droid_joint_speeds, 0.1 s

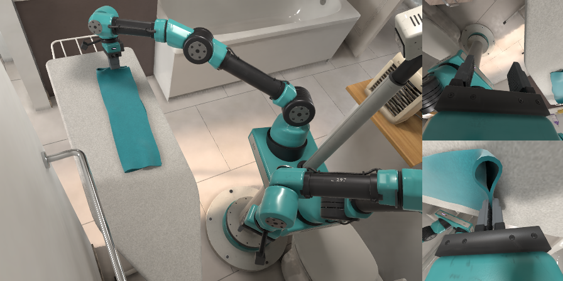R joints 21 60 32 2 95 -33, 723 -538 936, -9 40 -91, 21 -89 -41, 5. L joints -15 1 134 -24 54 84, 386 267 1075, 0 0 -100, 80 -61 0, 66. Camera 737 456 1939, -28 -48 -83, -96 22 19

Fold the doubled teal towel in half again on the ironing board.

[-0.24, -0.59, 1.20, -0.30, -0.84, 0.24, 1.00, 0.01, -0.02, 0.01, 0.00, 0.00, -0.01, 0.30]
